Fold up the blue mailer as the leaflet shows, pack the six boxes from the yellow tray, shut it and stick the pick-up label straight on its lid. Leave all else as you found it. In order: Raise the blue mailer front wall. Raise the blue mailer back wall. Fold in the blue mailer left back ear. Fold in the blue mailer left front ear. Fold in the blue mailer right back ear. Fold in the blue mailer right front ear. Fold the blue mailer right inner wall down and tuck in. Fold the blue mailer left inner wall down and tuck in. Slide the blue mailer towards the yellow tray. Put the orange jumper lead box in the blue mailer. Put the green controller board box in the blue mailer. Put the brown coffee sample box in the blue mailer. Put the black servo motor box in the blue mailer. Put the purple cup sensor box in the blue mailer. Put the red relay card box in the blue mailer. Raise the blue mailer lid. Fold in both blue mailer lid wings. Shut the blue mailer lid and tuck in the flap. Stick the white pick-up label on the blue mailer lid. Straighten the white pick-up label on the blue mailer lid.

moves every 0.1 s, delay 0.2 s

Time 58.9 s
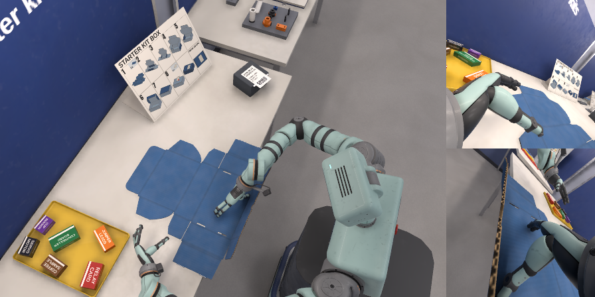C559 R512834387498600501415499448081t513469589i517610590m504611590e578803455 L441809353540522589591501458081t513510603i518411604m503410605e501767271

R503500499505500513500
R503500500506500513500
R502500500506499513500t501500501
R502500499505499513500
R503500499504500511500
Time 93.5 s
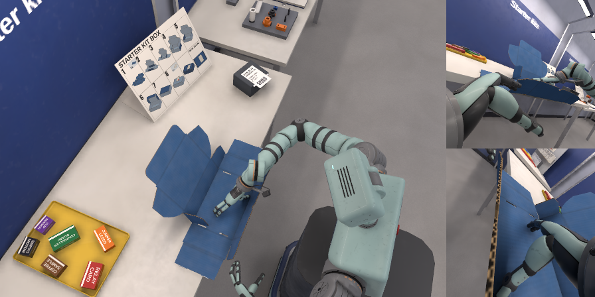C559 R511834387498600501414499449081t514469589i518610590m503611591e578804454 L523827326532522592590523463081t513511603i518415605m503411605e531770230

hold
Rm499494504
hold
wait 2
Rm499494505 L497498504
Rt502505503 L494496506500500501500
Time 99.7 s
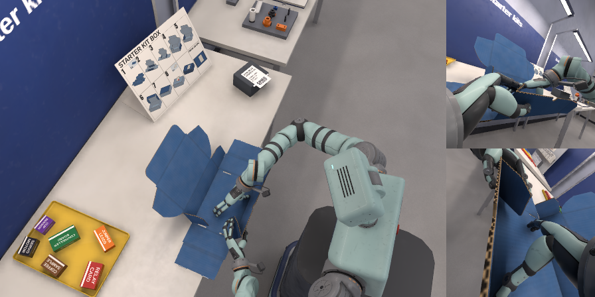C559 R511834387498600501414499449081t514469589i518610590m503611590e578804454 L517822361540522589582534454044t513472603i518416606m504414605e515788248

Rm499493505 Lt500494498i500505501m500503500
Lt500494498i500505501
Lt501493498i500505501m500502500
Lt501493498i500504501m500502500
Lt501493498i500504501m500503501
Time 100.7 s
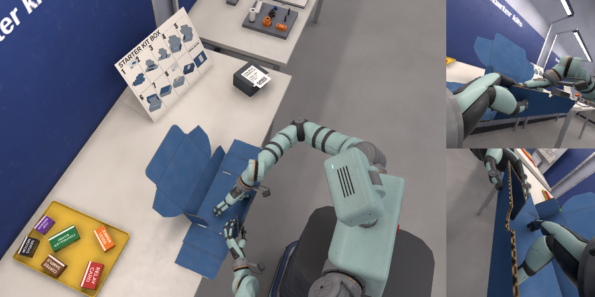C559 R511834387498600501414499449081t514469589i518610590m503611590e578804454 L517822361540522589582534454027t513463601i517426607m504421606e515788248

Lt501492497i500507500m500504500
Lt501491496i500507499m500504499
Lt501491496i500507498m500504499
Rm499493505 Lt501491496i500507498m500504499
Lt501486496i500511497m500509499
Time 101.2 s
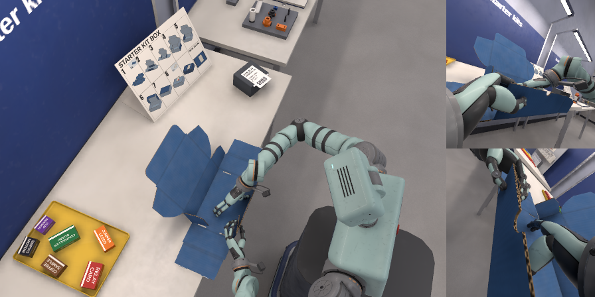C559 R511834387498600501414499449081t514469589i518610590m503611590e578804454 L517822361540522589582534454014t514457599i517433607m504427605e515788248

Lt501486495i500512497m500509499
Lt501485494i500512497
Lt501483493i500515496m500505499
Lt501483493i500516496m500504499
Lt501483492i500517496m500504499
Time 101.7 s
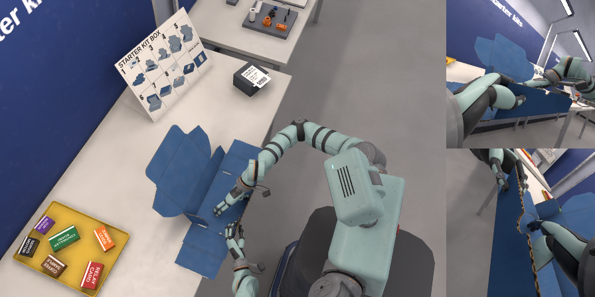C559 R511834387498600501414499449081t514469589i518610590m503611591e578804454 L517822361540522589582534454005t514453601i517434605m504436604e515788248

Lt501482491i500519495m500506499
Lt501482490
hold
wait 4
L501499500t500485492i500515497m500504499
Rm500493504 L501499499t500494497i500506499m500502499e498496501
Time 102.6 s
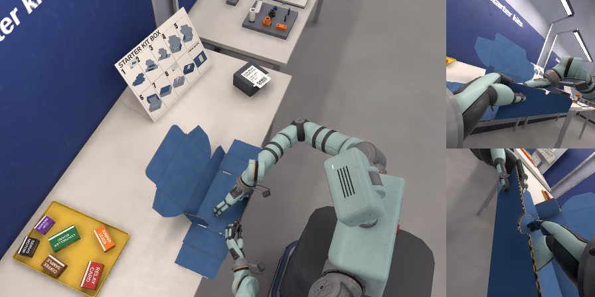C559 R511834387498600501414499449081t514469589i518610590m503611591e578804454 L517822361540522589582534455003t514452602i517435605m504438604e515788248

Rt502504504 L501499496t500501500i500499500m500499500
L502499494t500501500m500499500
Rm499493504 L502499493t500501500i500498500m500498500
L502498493t500501500i500497500m500498500
Rt501504503 L502499494t500506500i500495500m500495500
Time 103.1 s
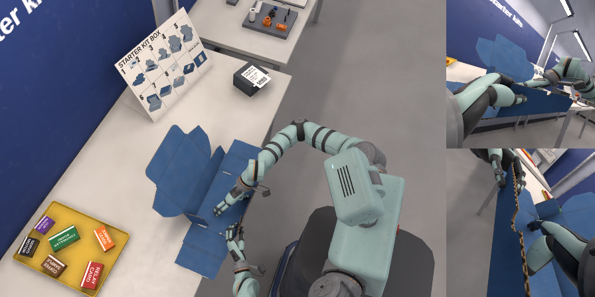C559 R511834387498600501414499449081t515469589i518610590m504611591e578804454 L518822359540522589582534454007t514454603i517434605m504437604e515787247

L502499494t499522500i500490500m500488500
L502499495t499538499i500486500m500481500
L500499496t499534501i501486500m500475499
L496498495t499530500i501490499m500483499
L491496491t500520501i501492498m500493500
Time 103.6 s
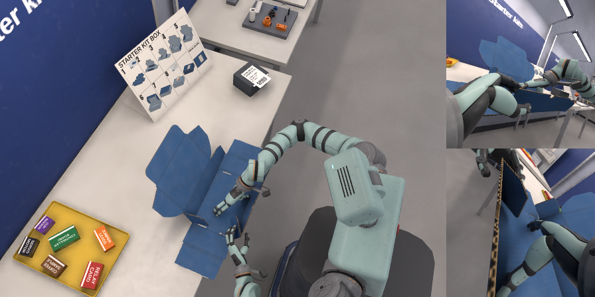C559 R511834387498600501414499449081t514469589i518610590m503611591e578804454 L519822355540522589582534455047t513479604i517420606m504420605e516785244

L489496484t500518499i500496499m500501501
L488496479
L485491485500500497500
L483485494499499495500m500501500
L482481503499498494500
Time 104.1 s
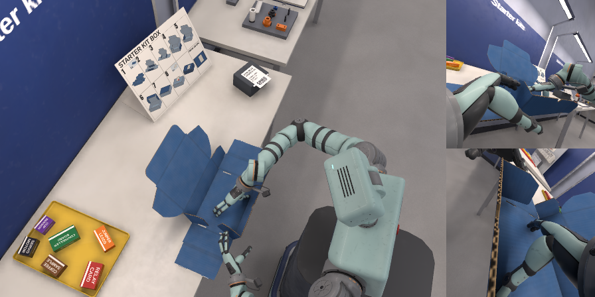C559 R511834387498600501414499449081t514469589i518610590m503611591e578804454 L513820347540522589582534454081t513509604i518410604m503410605e519779240

L481479510500498492500
L480482515500498491500
L479486518499498491500
L479488519499498491500
L480489519499498492500
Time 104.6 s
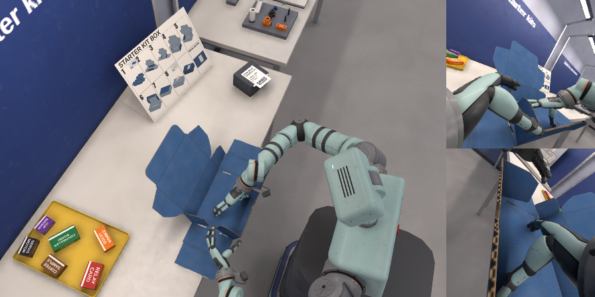C559 R511834387498600501414499449081t514469589i518610590m503611591e578804454 L502810352541517590588521456081t513510603i518410604m503411605e518772241

L484492520500499495500
L489496520500499497500
L493499516
L496501512
hold
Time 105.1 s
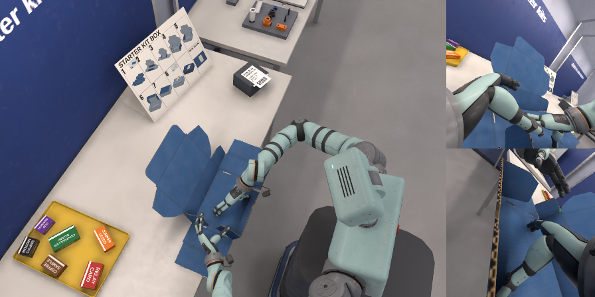C559 R511834387498600501414499449081t514469589i518610590m503611591e578804454 L493806362541513590590510458081t513510603i518410604m503410605e512774249

L500499502
hold
hold
L500503500
L500506500e498501503
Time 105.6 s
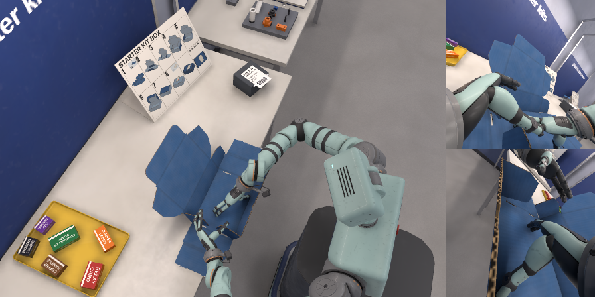C559 R511834387498600501414499449081t514469589i518610590m503611591e578804454 L493807365540514590590510458081t513510603i518410604m503410605e510775251

L500506500500500499500
L500505501
L500504500
Rm499493505
L500501500
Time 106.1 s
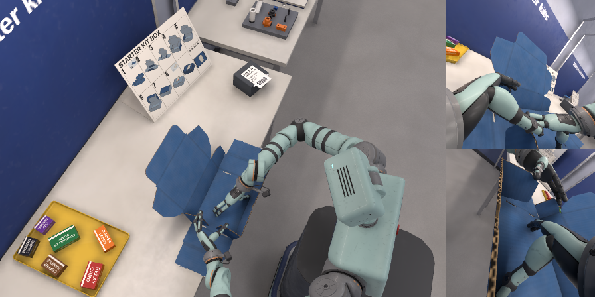C559 R511834387498600501414499449081t514469589i518610590m503611591e578804454 L492810365541513590590510458081t513510603i518410604m504410605e510776252

hold
Lt499500500
Lm498500500
Lt499493501i500503501m498503500
Lt499487501i500508501m499509500
Lt499485501i500512501m499512500
L500501501t499492500i500513500m499512500
